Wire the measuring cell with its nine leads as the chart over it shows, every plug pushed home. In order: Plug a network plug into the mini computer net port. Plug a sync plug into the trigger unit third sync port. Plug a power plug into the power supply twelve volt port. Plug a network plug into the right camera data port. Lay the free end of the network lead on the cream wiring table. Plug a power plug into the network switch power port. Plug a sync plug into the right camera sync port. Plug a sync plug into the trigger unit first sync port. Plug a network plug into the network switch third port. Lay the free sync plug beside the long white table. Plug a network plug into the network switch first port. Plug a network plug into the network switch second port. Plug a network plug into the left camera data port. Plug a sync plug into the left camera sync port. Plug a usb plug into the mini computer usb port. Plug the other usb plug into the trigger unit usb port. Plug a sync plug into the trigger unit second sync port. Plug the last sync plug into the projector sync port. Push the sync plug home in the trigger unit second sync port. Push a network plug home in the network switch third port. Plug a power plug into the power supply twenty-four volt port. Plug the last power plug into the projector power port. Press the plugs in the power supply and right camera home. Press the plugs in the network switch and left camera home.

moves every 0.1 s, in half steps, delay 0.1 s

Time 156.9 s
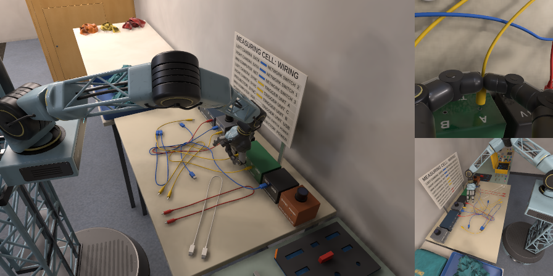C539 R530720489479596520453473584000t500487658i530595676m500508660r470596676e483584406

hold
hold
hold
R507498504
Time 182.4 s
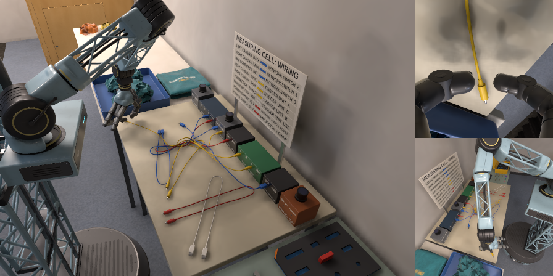C539 R399721566496600495442494419024t500476658i530625657m500523660r470625657e455574504

R499480497
hold
hold
hold
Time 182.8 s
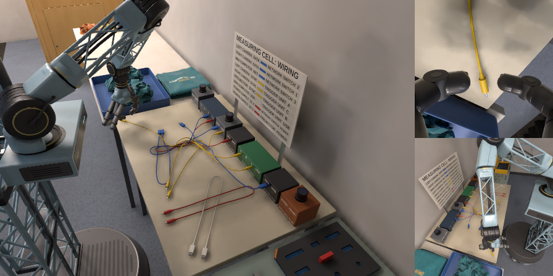C539 R399718566499600500442500419031t500472657i530625657m500526660r470625657e452566503

R502484501
R511468499
R541458496500504500500e518478455
R574462492500508500500e531482441
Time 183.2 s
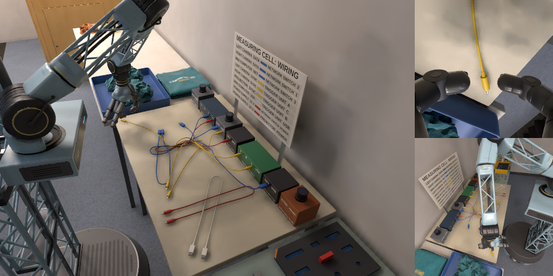C539 R400713566500600500442500419032t500472657i530625657m500526660r470625657e452564501

R604476491500510500500e540490433
R612488489500510500500e543502436
R617498489500510500500
R620500492500512500500
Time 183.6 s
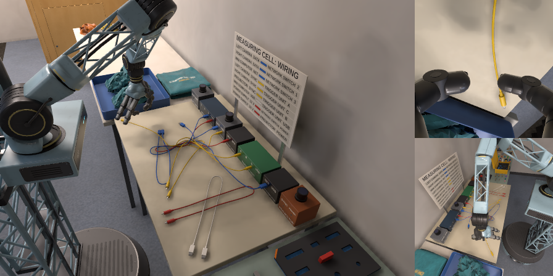C539 R421709564500600500436500423032t500472657i530625657m500526660r470625657e459562489

R621500490500512500500
R618500491501510498500
R621500490501510498500e532518451
R621500490501510498500e533524454
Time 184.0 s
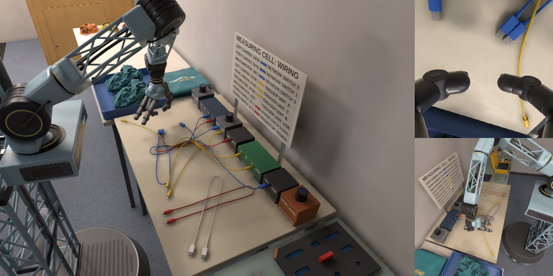C539 R445709562500600500431500428032t500472657i530625657m500526660r470625657e467564477

R619504489500510500500
R610512491501508498500
R582528492501506498500
R554540496
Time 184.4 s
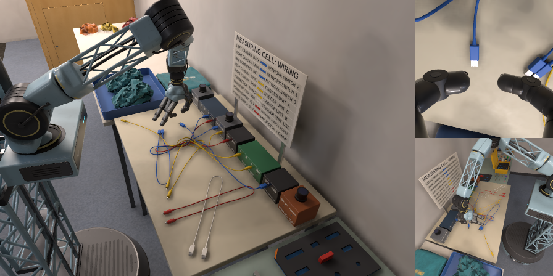C539 R469711560499600500426500432032t500472657i530625657m500526660r470625657e473570469

R526542498
R508530500
R500516500
hold
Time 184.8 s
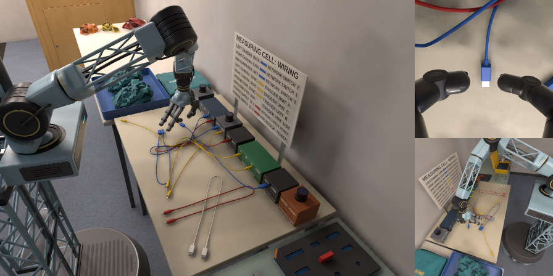C539 R474718560500600500426500433032t500472657i530625657m500526660r470625657e476576469

hold
hold
hold
R499510496500496500500t500503501m500498500
R500520494500490500500t500506501m500495500
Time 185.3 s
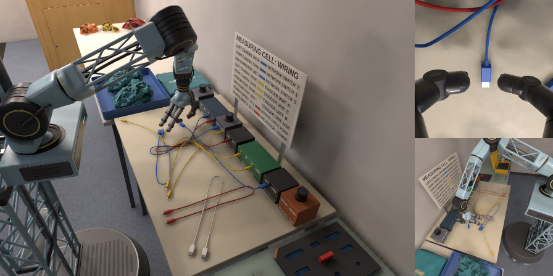C539 R474718560500600500426500433032t500472658i530625657m500526660r470625657e476576470

R500530492500486500500t500506500m500495500e511528497
R502534492500484500500m500495500
R502534492500486500500t500503500m500495500
R502528494500490500500m500496500
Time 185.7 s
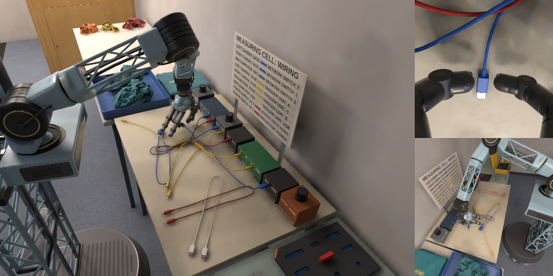C539 R474725558500600500433500426021t500477658i530625657m500521660r470625657e478581469

R499520497500494500500t500503500m500497500
R499514497t500500499m500498499r500499500
R500506500t500502498i500496503m500494497r500497502
Rt500502500i500500501m500499500r500500499
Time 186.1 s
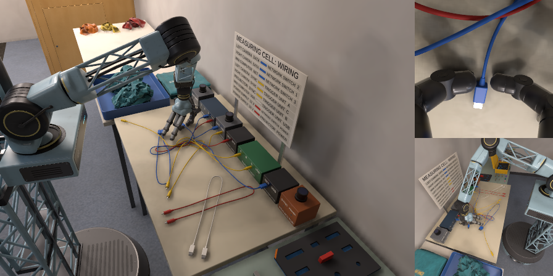C539 R474728558500600500436500423015t500479658i530625657m500518660r470624658e478584470

R500500500t500501499i500499501m500497499r500502499
Rt500504498i500496504m500495498r500500499
Rt500506497i500492506m500490496r500495504
Rt500507498i500492506m500491496r500492506
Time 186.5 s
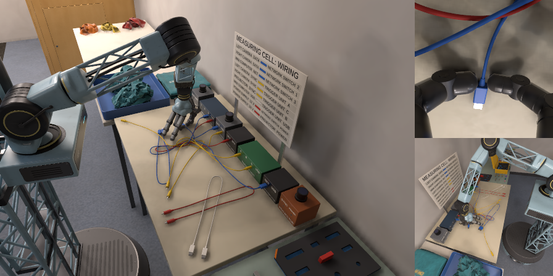C539 R474729558499600500436500423008t500481657i530622660m500513658r470622659e479584470

Rt500499502i500505496m500503503r500503497
Rt500499502i500508494m500502503
Rt500501500i500503498m500498501r500501500
Rt500505498i500494505m500491496r500494505
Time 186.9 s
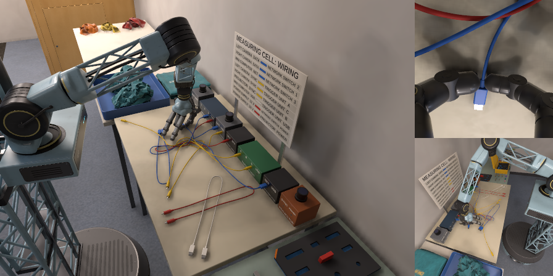C539 R474729558499600500436500423005t500483657i530624658m500511659r470623658e479584470

Rt500507497i500492507m500490495
Rt500502501i500504497m500501502r500503498
Rt500501500i500505496m500499500r500503497
Rt500504499i500502498m500494498r500497502
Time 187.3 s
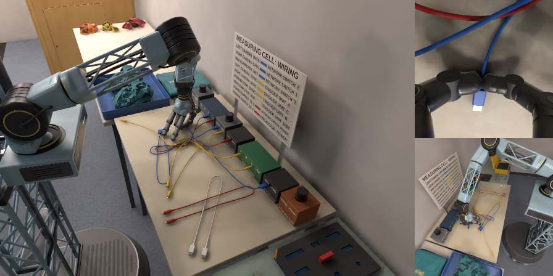C539 R474728558499600500436500423000t500486657i530620661m500508659r470621660e479584470

Rt500507497i500494505m500490495r500492506
R500496500i500492506
R500490500i500492506m500490495r500492506
R500484500i500492506m500489494r500492506
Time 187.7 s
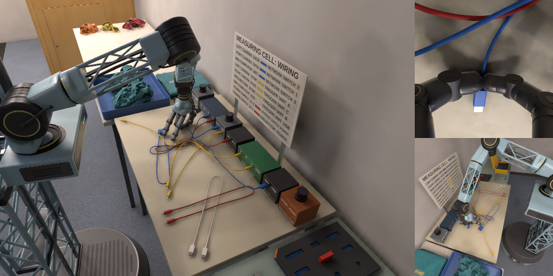C539 R474728558499600500436500423000t500487657i530616664m500507659r470618662e479584470

R500478500t500507497i500492505r500492505
R500472500i500492505r500492505
R500470500t500507496i500493504r500492505
R500480500t500507496i500492504r500492505
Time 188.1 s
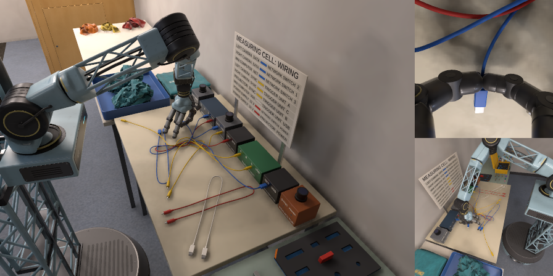C539 R474723558500600500436500423000t500487658i530606671m500507660r470609668e478581469

R500492500i500493504m500488493r500492504
Ri500493503r500492504
Ri500494503r500493504
R500498500
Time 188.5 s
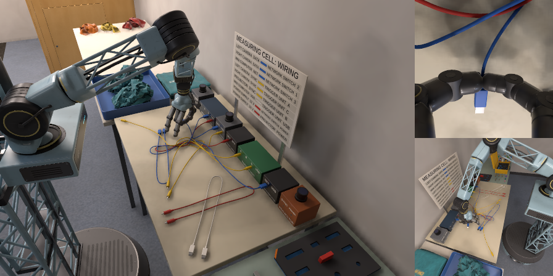C539 R474722558500600500436500423000t500487658i530598675m500507660r470599674e477579468

R500492500500502500500
R500484500500508500500
R499472502498526499500
R499462504498544499500e486470506
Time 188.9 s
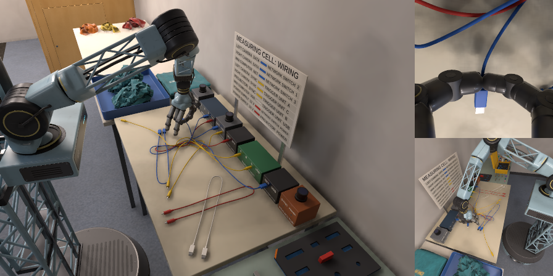C539 R474720558500600500433500426000t500487658i530595676m500507660r470596676e477578468

R498458514496560499500e481468515
R498460520496570499500
R496468532496576499500
R494476540496578501500
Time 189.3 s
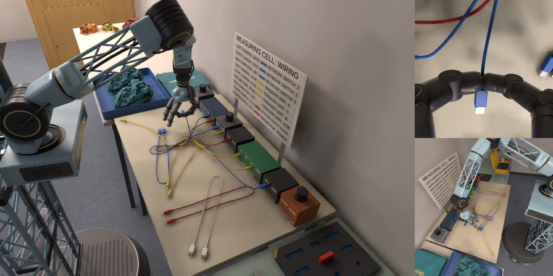C539 R474712561500600498407499462000t500487658i530595676m500507660r470596676e473571471

R494484544496578501500
R495492549497576501500
R495498549497576501500
R497502549497576501500e483512547
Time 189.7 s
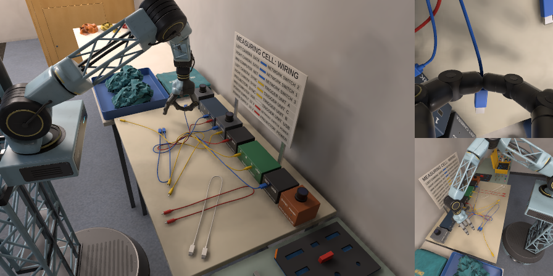C539 R473709570498600496401498516000t500487658i530595676m500507660r470596676e467568480

R502508547497576501500
R507514544497574501500
R512520542499572502500
R516524535499570502500
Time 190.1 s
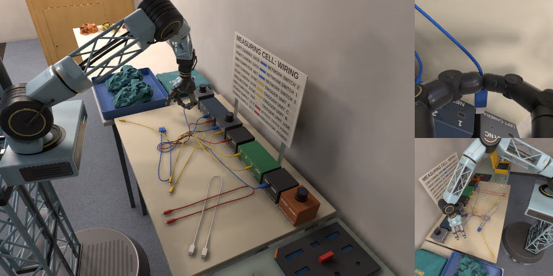C539 R473711579494600496424498565000t500487658i530595676m500507660r470596676e464571490

R521530526499558502500
R523532520501542503500
R523530514502524501500
R518524510
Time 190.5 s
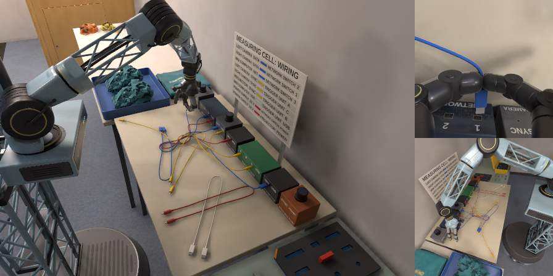C539 R477717584491600498453497588000t500487658i530595676m500507660r470596676e463577496

R513514506500502500500
R507510504
hold
hold
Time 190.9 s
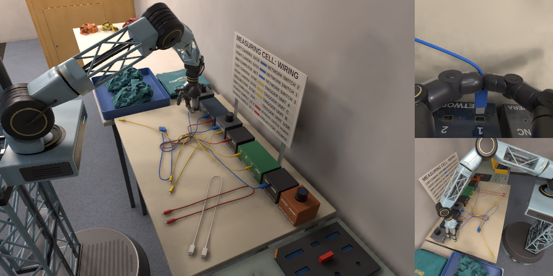C539 R480720586491600498455497589000t500487658i530595676m500507660r470596676e464581498

hold
hold
R507494504504502501500
R513490506508506502500
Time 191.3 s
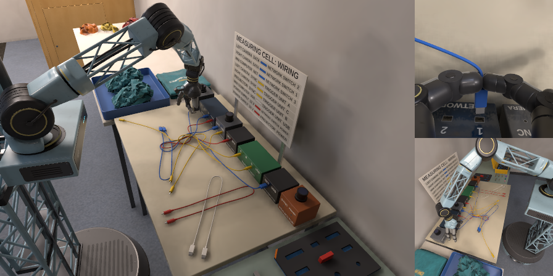C539 R480720586491600499455497589000t500487658i530595676m500507660r470596676e464581498

R513492506508506502500
R506498502
R503504503
R505504504
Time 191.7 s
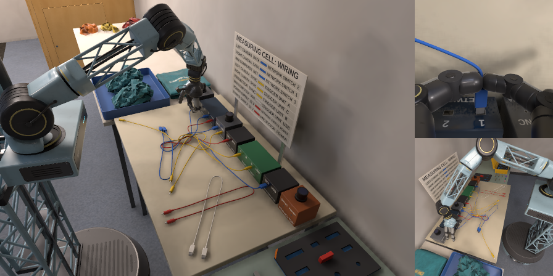C539 R482719587490599503458493590000t500487658i530595676m500507660r470596676e465581495

R507502504500498500500
R505500504500496500500
R505498504500494500500
R506498502
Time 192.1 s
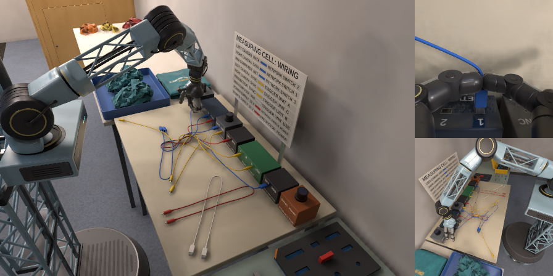C539 R483720588490599503456493590000t500487658i530595676m500507660r470596676e466583496

R504498501500498500500
hold
hold
R506498502501496498500
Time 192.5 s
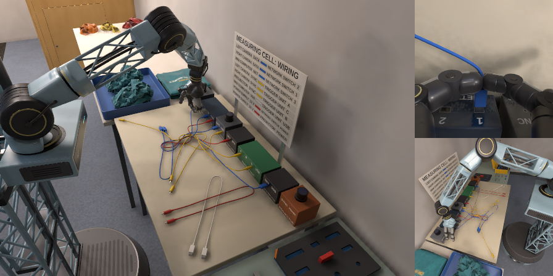C539 R483720588489599502455493589000t500487658i530595676m500507660r470596676e466583496

R510496503501494498500
R513498506500494500500
R515498507500496500500
R515500507500496500500
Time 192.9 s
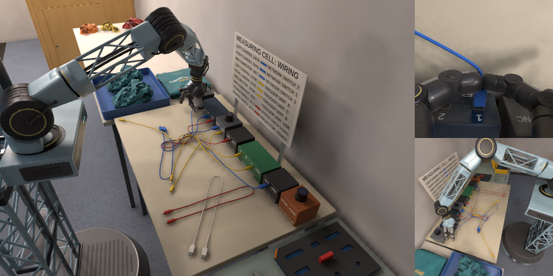C539 R484720588489599502452493587000t500487658i530595676m500507660r470596676e466584496

R515498507
R513498504
hold
hold
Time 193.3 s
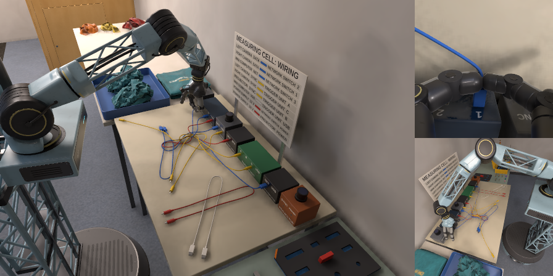C539 R486720589489599502450493587000t500487658i530595676m500507660r470596676e466586496

R510498503
R511498504t500508496r500499500
R506498502t500505497i500507496m500493495r500507496e504502495
R502498501t500499499i500517491m500502498r500517491
R500498500t500495500i500521487m500508500r500528482
R498496499t500494500i500519487m500510500
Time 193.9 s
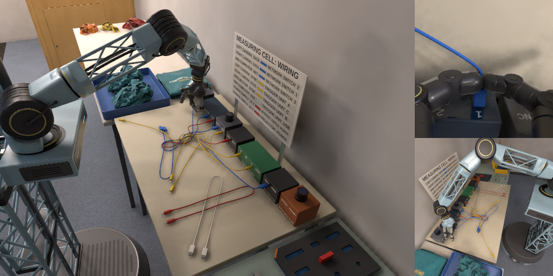C539 R486720589489599502451493587000t500487658i530601673m500507660r470602673e467586496

R497494497i500513490m500508501r500512490
R495492496i500510492m500504500r500506495
R493480496t500499500m500501500
R488468492499500497500
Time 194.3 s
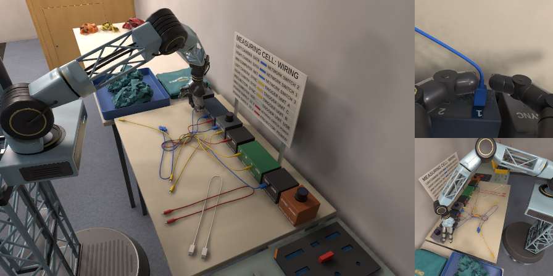C539 R485719588489599502450493587011t500481658i530621660m500516660r470623658e467585495

R469454471497502495500
R447450448494504494500t500499500m500501500
R431462426492504491500t500495500m500505500
R425484413490504491500t500492500m500508500
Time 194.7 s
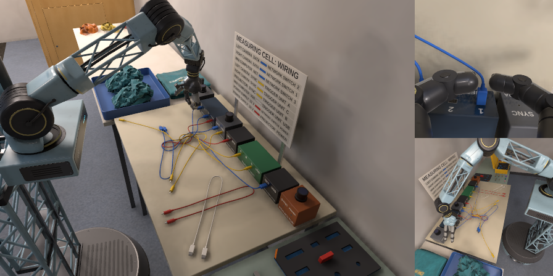C539 R479711583492600500451496587012t500481658i530624657m500516660r470625657e463573493

R420498408490504491500t500491500m500509500e458424487
R423500406488504492500
R421500406488504492500
R419500405488504492500
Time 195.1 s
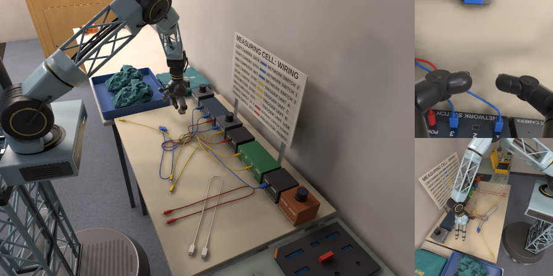C539 R464709565500600495454505589029t500473658i530624657m500525660r470625657e454556490

R418500407488504490500
R420502408488504490500
R423508411490504493500
R427516418491502495500
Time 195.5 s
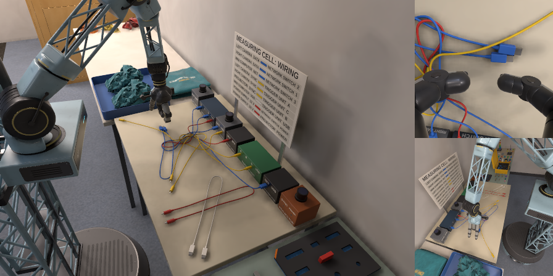C539 R448709546506599488457514589031t500472658i530624657m500526660r470625657e441543492

R444530438
R464544461496500499500e488516532
R485544481e501526530
R494534492e505524525
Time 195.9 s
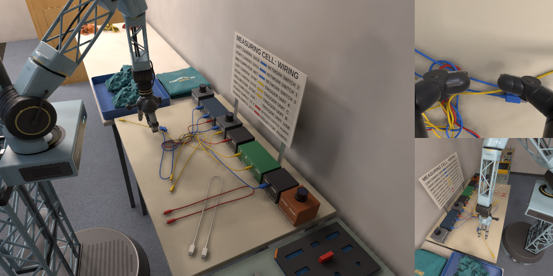C539 R436715532509598484459518589031t500472658i530624657m500526660r470625657e434541497

R499526497e504520520
R500526500e505520518
R501524498
R502518501
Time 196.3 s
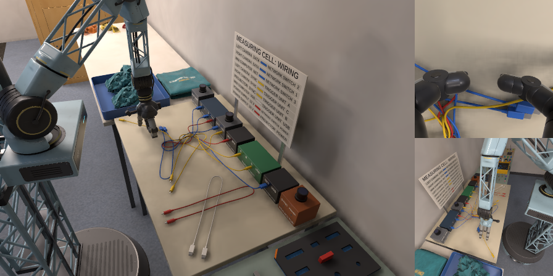C539 R435722531509598483459519589031t500472658i530624657m500526660r470625657e434546502

R500510500
R501506498
R499500483
R496498465
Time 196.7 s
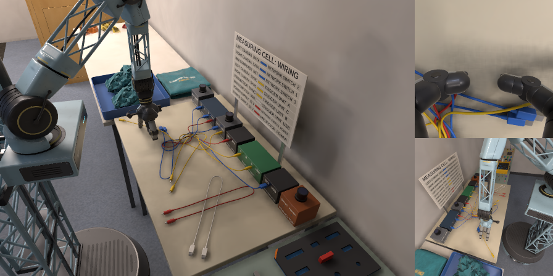C539 R436724531509598483459519589031t500472658i530624657m500526660r470625657e435547504

R492498445
R489500434
R490500426
R488500425
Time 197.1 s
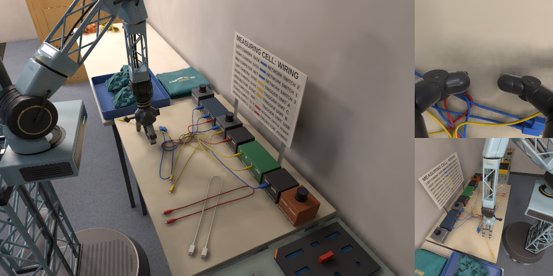C539 R434724522509598484459519589031t500472658i530625657m500526660r470625657e432544503

R491500424
R490500426e471488512
R489502427e464492522
R489502434e448498538
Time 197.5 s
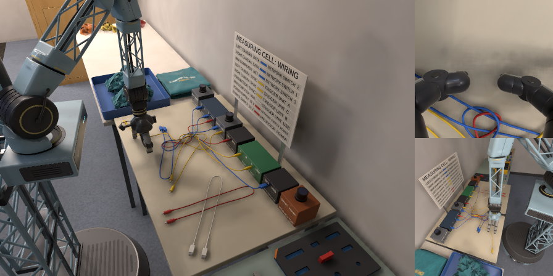C539 R432724506509598484459518589031t500472658i530625657m500526660r470625657e427541504

R492502447e453500536
R492500464e473502521
R498496480e493498502
R500490494e501490490
